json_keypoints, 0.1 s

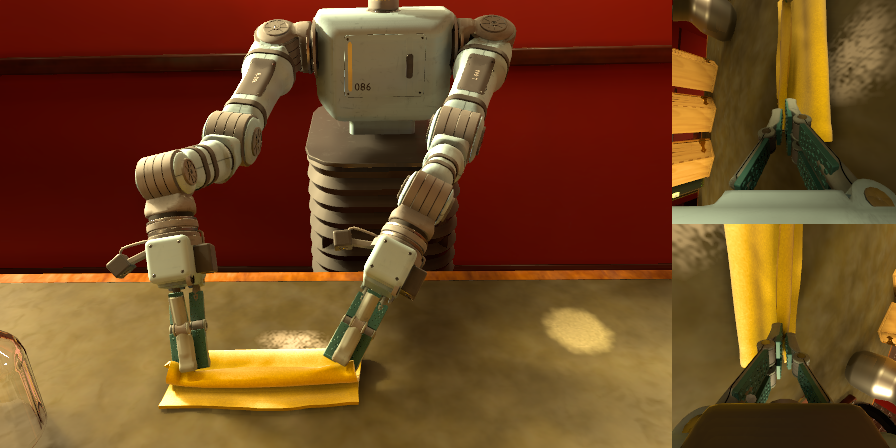R 675 -268 819, 56 16 -82, 82 2 57, 3. L 668 -76 821, 63 -48 -61, -70 -1 -71, 3. Camera 1215 -63 1271, -89 -3 -45, -2 100 -2
{"right": {"points": [608.6, -287.3, 917.2, 665.8, -268.6, 812.7, 685.0, -268.2, 825.9]}, "left": {"points": [592.5, -18.5, 895.1, 660.2, -75.8, 813.4, 676.1, -75.5, 829.5]}}

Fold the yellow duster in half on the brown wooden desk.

{"right": {"points": [609.3, -287.6, 909.3, 666.0, -269.1, 804.4, 687.2, -268.7, 819.0]}, "left": {"points": [591.7, -18.9, 885.9, 660.5, -75.6, 804.7, 677.0, -75.1, 821.9]}}
